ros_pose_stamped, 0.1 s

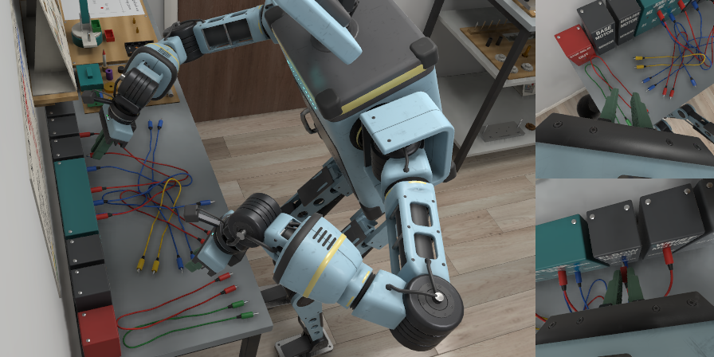R 600 -150 88, 50 0 -86, 1 -100 1, 10. L 470 278 182, 36 -33 -87, -67 -74 0, 23. Base. Camera 668 898 1110, -32 -62 -72, -94 33 13
right_pose: {position: {x: 0.6000, y: -0.1498, z: 0.0876}, orientation: {x: 0.965, y: 0.004, z: 0.260, w: 0.002}}
right_gripper: {position: 0.0105}
left_pose: {position: {x: 0.4699, y: 0.2775, z: 0.1816}, orientation: {x: 0.902, y: -0.351, z: 0.237, w: 0.090}}
left_gripper: {position: 0.0228}
base: {forward: 0.0000, left: 0.0000, turn_left: 0.000}

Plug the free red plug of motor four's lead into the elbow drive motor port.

right_pose: {position: {x: 0.6070, y: -0.1498, z: 0.0876}, orientation: {x: 0.965, y: 0.006, z: 0.261, w: 0.002}}
right_gripper: {position: 0.0000}
left_pose: {position: {x: 0.4699, y: 0.2774, z: 0.1814}, orientation: {x: 0.902, y: -0.351, z: 0.237, w: 0.090}}
base: {forward: 0.0001, left: 0.0000, turn_left: 0.000}
